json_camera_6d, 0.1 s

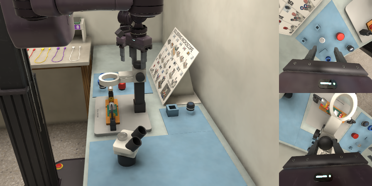R -3 -121 1056, 1 86 50, -65 -38 66, 47. L -66 -193 1366, 0 87 49, -61 40 -69, 60. Base. Camera 655, -1 -87 -49
{"right": {"position": [-0.003, -0.121, 1.056], "rotation": [-0.757, 0.334, -0.561, -0.653, -0.376, 0.658], "gripper": 0.047}, "left": {"position": [-0.066, -0.193, 1.366], "rotation": [0.796, 0.297, -0.527, -0.605, 0.396, -0.691], "gripper": 0.060}, "base": [0.000, 0.000, 0.000]}

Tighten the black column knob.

{"right": {"position": [-0.003, -0.121, 1.056], "rotation": [-0.791, 0.313, -0.526, -0.612, -0.392, 0.687], "gripper": 0.041}, "left": {"position": [-0.066, -0.193, 1.366], "rotation": [0.796, 0.297, -0.527, -0.605, 0.396, -0.691], "gripper": 0.060}, "base": [0.000, 0.000, 0.000]}
